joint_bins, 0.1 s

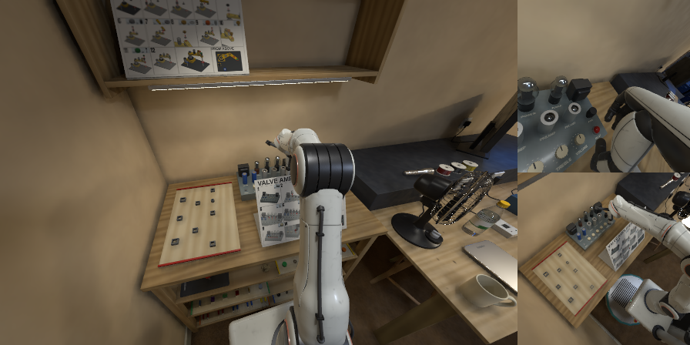R joints 15 27 88 -52 51 55, 710 -263 953, 0 -1 -100, 49 -87 1, 25, tips 23 34 155, 23 99 157, 9 62 105, -14 57 94, -30 55 84. Torso joints 465. Base. Camera 26 132 1545, 77 -21 -61, -27 -96 0

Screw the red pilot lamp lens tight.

123 125 130 126 133 130 50 128 128 128 128 128 128 128 128 128 128 128 128 128 128 128 128 128 128 128
